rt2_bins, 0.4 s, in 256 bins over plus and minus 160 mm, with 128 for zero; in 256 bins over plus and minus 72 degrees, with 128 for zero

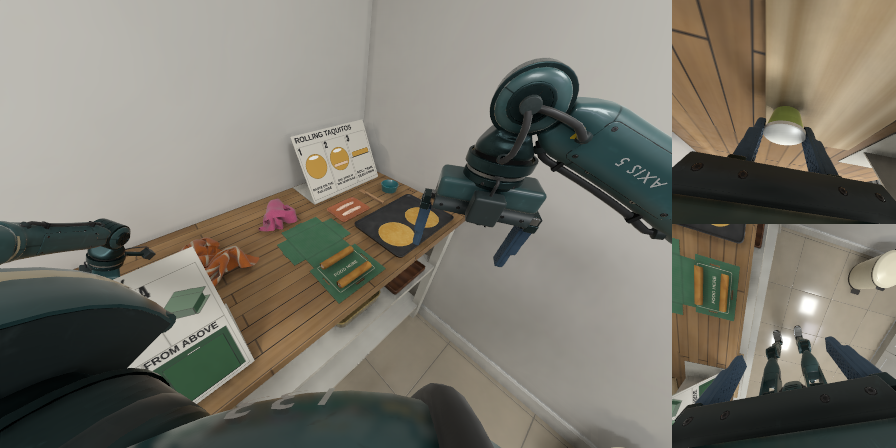R 414 -46 330, 0 0 -100, 0 -100 0, 110. L 169 733 45, -44 23 -87, -46 -89 0, 50. Base. Camera 108 33 583, 71 30 -64, 39 -92 0

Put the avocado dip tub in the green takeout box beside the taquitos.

0 128 128 128 128 128 128 0 129 127 159 128 128 128 153 128 128 128
